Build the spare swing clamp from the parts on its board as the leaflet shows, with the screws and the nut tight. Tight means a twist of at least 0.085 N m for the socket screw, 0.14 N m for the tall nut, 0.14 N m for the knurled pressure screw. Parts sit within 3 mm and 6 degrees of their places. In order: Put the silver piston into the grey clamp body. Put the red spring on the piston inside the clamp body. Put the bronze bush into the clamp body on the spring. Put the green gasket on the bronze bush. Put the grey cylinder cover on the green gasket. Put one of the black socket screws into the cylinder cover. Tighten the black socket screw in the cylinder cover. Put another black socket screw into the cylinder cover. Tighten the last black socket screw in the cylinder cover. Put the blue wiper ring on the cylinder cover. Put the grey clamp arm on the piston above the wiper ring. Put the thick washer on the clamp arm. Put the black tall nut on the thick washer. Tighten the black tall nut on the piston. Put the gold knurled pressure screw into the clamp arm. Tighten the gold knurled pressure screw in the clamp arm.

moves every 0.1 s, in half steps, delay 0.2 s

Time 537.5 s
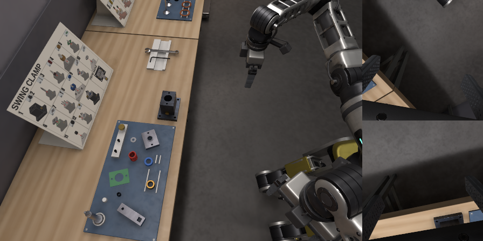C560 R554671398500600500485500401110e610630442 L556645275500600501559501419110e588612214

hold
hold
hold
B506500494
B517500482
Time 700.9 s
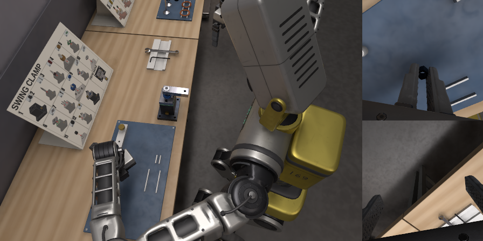C560 R537671445500600500435500424110e608630452 L447712325500600500570500572012e463640256

L547458598500438498500
L545460595500438500500
L545458597500438500500
L545458597500440500500
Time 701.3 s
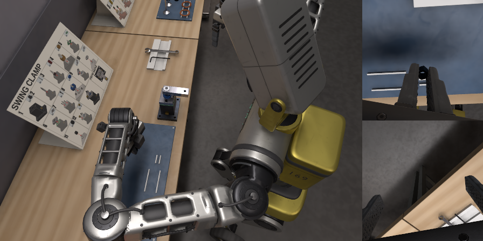C560 R537671445500600500435500424110e608630452 L457703346500600500530500595012e459634275

L545458595502440500500
L545458595502440500500e517468593
L545460595500440500500
L545460597500438500500
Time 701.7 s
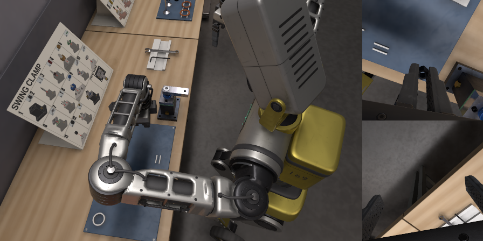C560 R537671445500600500435500424110e608630452 L467693368500600500485500599012e460628297

L545460597502440500500
L543460591502444500500
L539464580502450500500
L528474559502462500500
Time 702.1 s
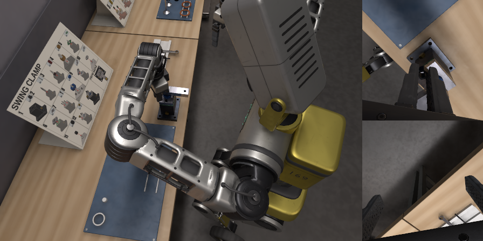C560 R537671445500600500435500424110e608630452 L477684389500600499443500582012e469623318

L517484537500476500500
L508492517500488500500
L501498506
hold
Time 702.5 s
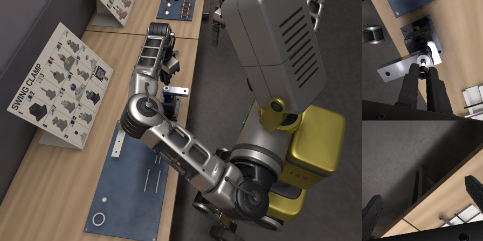C560 R537671445500600500435500424110e608630452 L481680398500600499427500568012e475622326

hold
L500518500500492500500
L500534500500484500500
L500536500500488500500
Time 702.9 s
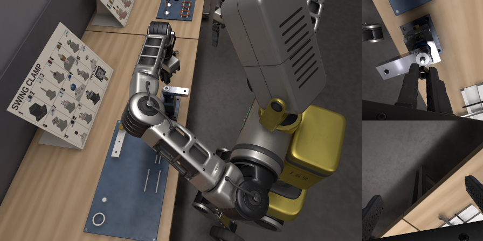C560 R537671445500600500435500424110e608630452 L481682398500600500425500566012e475622327

L500528500500492500500
L500520500
L500514500
L500508500
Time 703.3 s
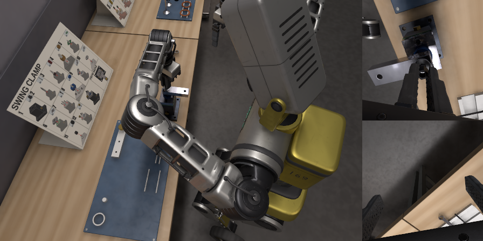C560 R537671445500600500435500424110e608630452 L481688398500600500421500561012e474625327

hold
hold
L500502500500550500500
L500502500500600500500
L500502500500616500500
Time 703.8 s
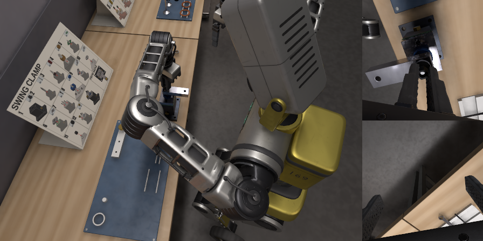C560 R537671445500600500435500424110e608630452 L481689398500600500424500565012e474626327

L500502500500618500500
L500502500500620500500
L500502500500618500500
L498502500500618500500
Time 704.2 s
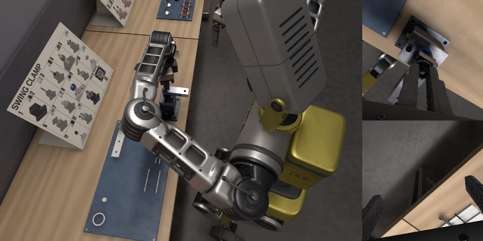C560 R537671445500600500435500424110e608630452 L481689398500600500501500600012e472629327

L498502500500618500500
L498502500500618500500
L498502500500618500500
L498502500500618500500
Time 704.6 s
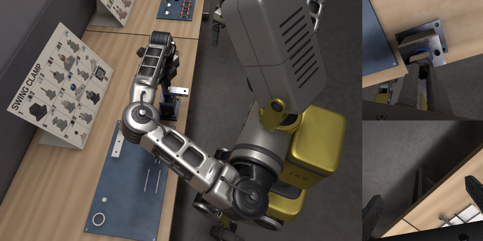C560 R537671445500600500435500424110e608630452 L481689398500600500579500562012e471632327

L500502500500618500500
L498502500500618500500
L498502500500618500500
L498502500500618500500
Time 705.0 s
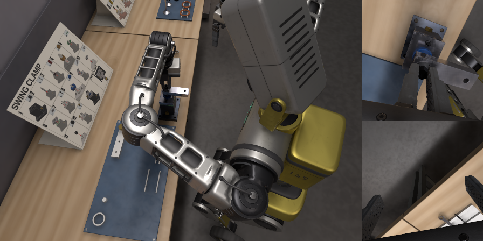C560 R537671445500600500435500424110e608630452 L481689398500600500597500476012e471635327

L500502500500616500500
L500502500500616500500
L500502500500618500500
L500502500500618500500
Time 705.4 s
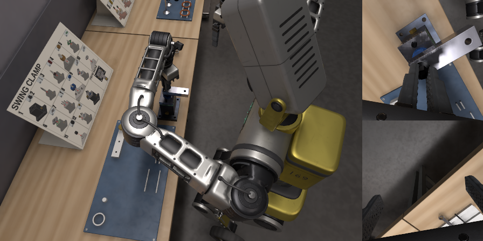C560 R537671445500600500435500424110e608630452 L481689398500600500542500409012e471637327

L500502500500618500500
L500502500500616500500
L500502500500614500500
L500502500502602500500
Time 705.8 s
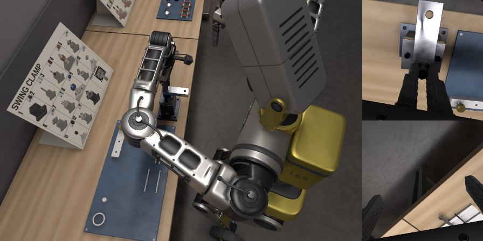C560 R537671445500600500435500424110e608630452 L481689398500600500455500411012e470638327

L500502500502582500500
L500502500500546500500
hold
L500502500500502500500
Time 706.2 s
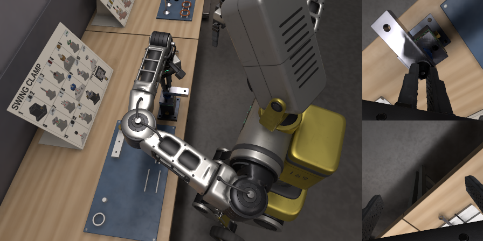C560 R537671445500600500435500424110e608630452 L481689398500600500409500459012e470639327

hold
L500502500500500500510
hold
hold
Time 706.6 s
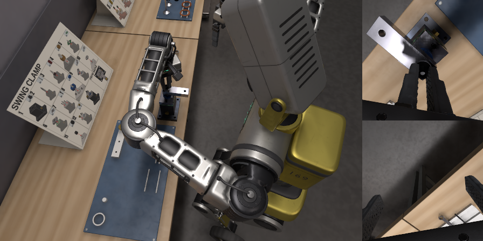C560 R537671445500600500435500424110e608630452 L481689398500600500407500462012e470639327

hold
L500500500500490500500
L500500500500450500500
L500500500500406500500
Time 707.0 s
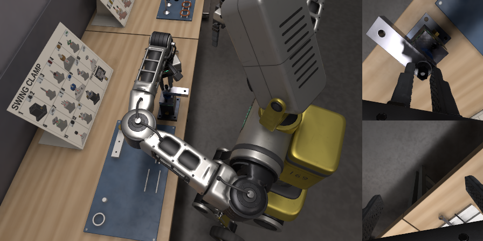C560 R537671445500600500435500424110e608630452 L481689398500600500408500461022e470640327

L500500500500386500500
L500500500500382500500e502486500
L498500500500382500500
L500498502500384500500
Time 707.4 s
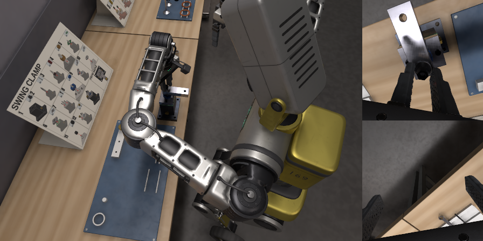C560 R537671445500600500435500424110e608630452 L481689398500600500454500411022e470638327

L500498500500384500500
L500500500500382500500
L500500500500382500500
L500500500502382500500
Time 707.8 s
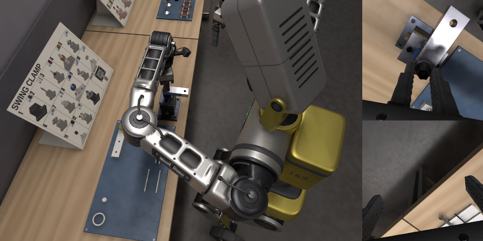C560 R537671445500600500435500424110e608630452 L481689398500600500541500409022e471636327

L500500500502382500500
L498500500500382500500
L498500500500384500500
L500500500500384500500
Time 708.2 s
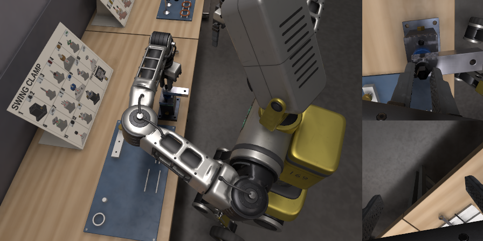C560 R537671445500600500435500424110e608630452 L481689398500600500597500476022e471634327

L500500500500382500500
L500498500500382500500
L500498500500382500500
L500500500500382500500
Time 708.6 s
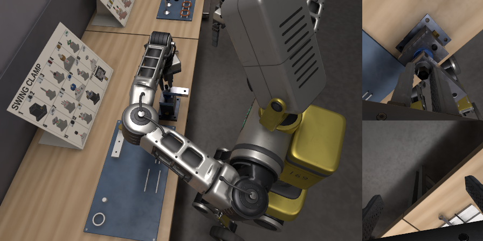C560 R537671445500600500435500424110e608630452 L481689398500600500580500560022e471632327

L502500500500384500500e506480499
L500500500500384500500
L500500500500382500500
L500500500500386500500
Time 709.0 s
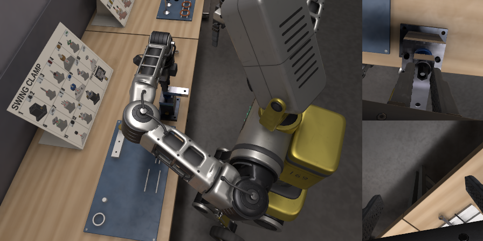C560 R537671445500600500435500424110e608630452 L481689398500600500503500600022e473628327

L502500500500402500500
L502500500500424500500
L500500498500454500500
L500500500500482500478
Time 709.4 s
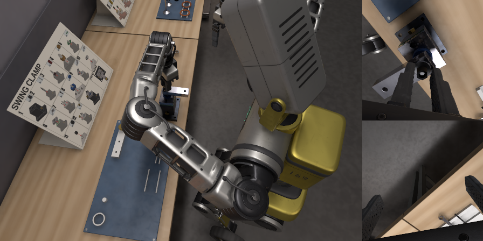C560 R537671445500600500435500424110e608630452 L481689398500600500430500572022e474626327

L500500500500494500500
L500500500
hold
L500500500500510500500
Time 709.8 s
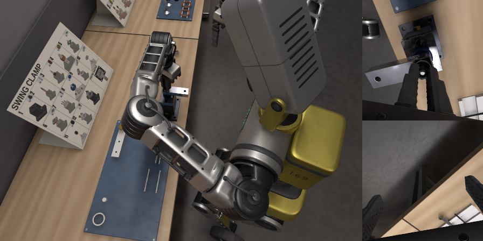C560 R537671445500600500435500424110e608630452 L481689398500600500420500560012e474625327

L500500500500550500500
L500500500500594500500
L500500500500614500500
L498500500500618500500
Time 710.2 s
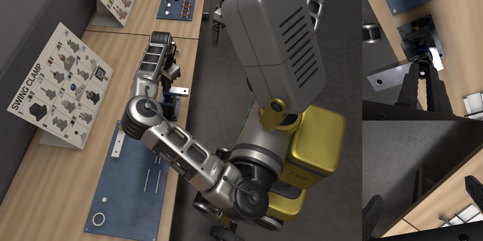C560 R537671445500600500435500424110e608630452 L481689398500600500439500579012e473627327

L498500500500618500500
L500500500500616500500
L500500500500616500500
L500500500500618500500
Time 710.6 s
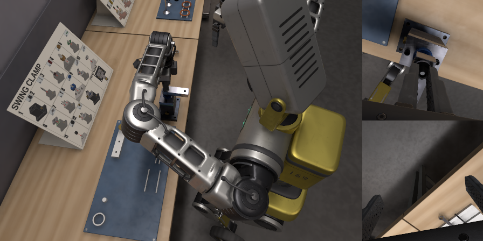C560 R537671445500600500435500424110e608630452 L481689398500600500524500597012e472630327

L498500500500618500500
L498500500500616500500
L498500500500616500500
L500500500500618500500
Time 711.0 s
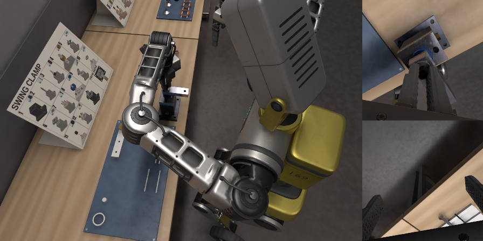C560 R537671445500600500435500424110e608630452 L481689398500600500591500542012e471633327

L500500500500618500500
L500500500500618500500
L500500500500618500500
L500500500502618500500
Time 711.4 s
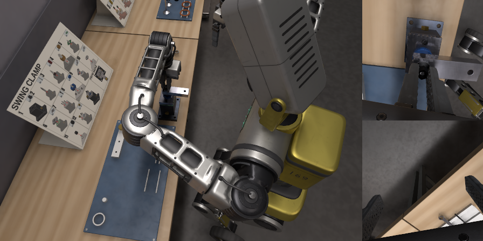C560 R537671445500600500435500424110e608630452 L481689398500600500589500455012e471636327

L500500500502616500500
L500500500500616500500
L500500500500618500500
L500500500500618500500
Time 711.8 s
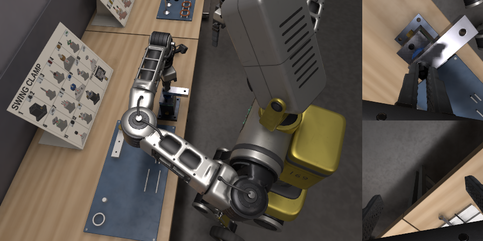C560 R537671445500600500435500424110e608630452 L481689398500600500521500402012e470638327

L500500500500618500500
L500500500500614500500
L500500500500600500500
L500500500500582500500
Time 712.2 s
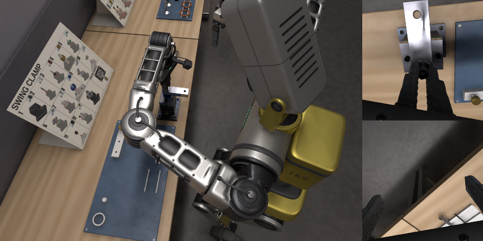C560 R537671445500600500435500424110e608630452 L481689398500600500437500423012e470639327

L500500500500548500500
hold
hold
hold
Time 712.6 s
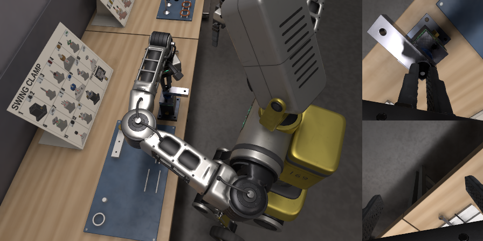C560 R537671445500600500435500424110e608630452 L481689398500600500408500462012e470640327

L500500500500500500510
hold
hold
hold
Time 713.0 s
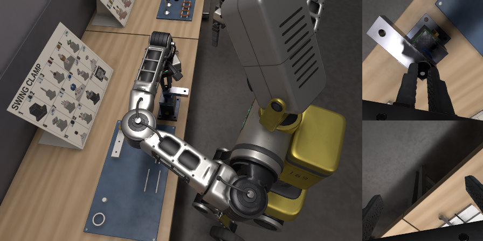C560 R537671445500600500435500424110e608630452 L481689398500600500408500462022e470640327

L500500500500472500500
L500500500500426500500
L500500500500394500500
L500500500500384500500
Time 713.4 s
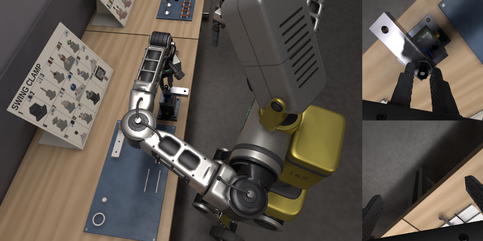C560 R537671445500600500435500424110e608630452 L481689398500600500421500439022e470639327

L498500500500382500500
L498500500500382500500e502484500
L500500500500382500500
L500500500500384500500
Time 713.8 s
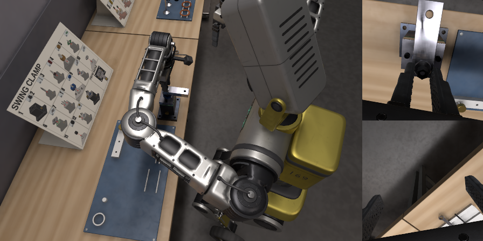C560 R537671445500600500435500424110e608630452 L481689398500600500498500400022e470637327

L500500500500384500500
L500500502500382500500
L500500502500382500500
L500500500500382500500
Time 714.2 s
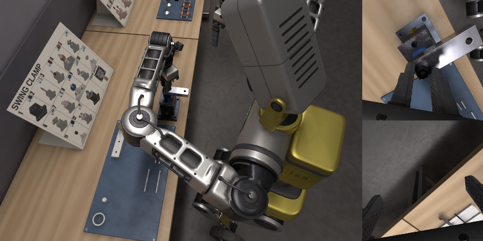C560 R537671445500600500435500424110e608630452 L481689398500600500577500436022e471635327

L500500498500382500500
L500500498500384500500
L500500500500384500500
L500500500500382500500
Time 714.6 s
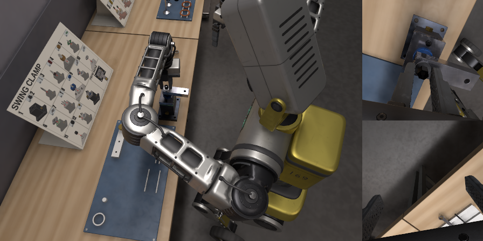C560 R537671445500600500435500424110e608630452 L481689398500600500598500520022e471633327

L500500500500382500500
L500500500500384500500
L500498500500384500500
L500500500500382500500
